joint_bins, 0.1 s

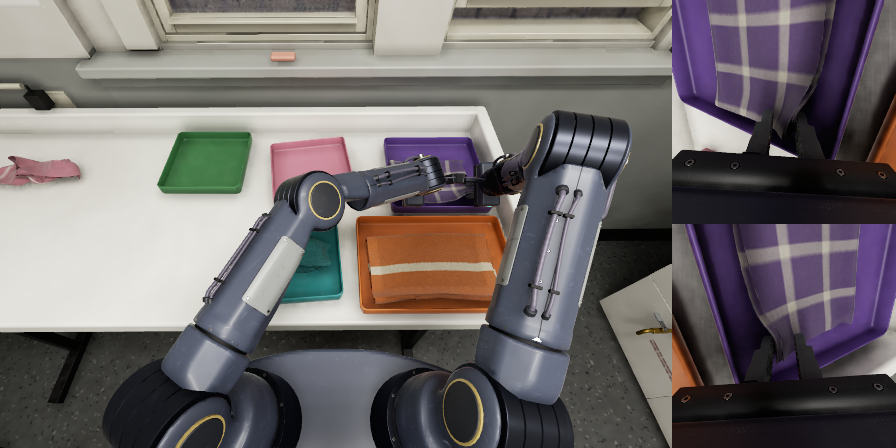R joints 6 55 -29 80 -123 -19 18, 636 -391 39, 52 0 -86, 86 0 52, 23. L joints -29 92 27 39 -80 55 -18, 636 -200 39, 52 1 -86, -86 0 -52, 24. Torso joints 597. Base. Head 0 56. Camera 46 -2 749, 56 0 -83, 0 -100 0

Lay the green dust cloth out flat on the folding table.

129 125 130 132 129 130 125 54 128 124 127 136 127 128 134 55 128 128 128 128 128 128
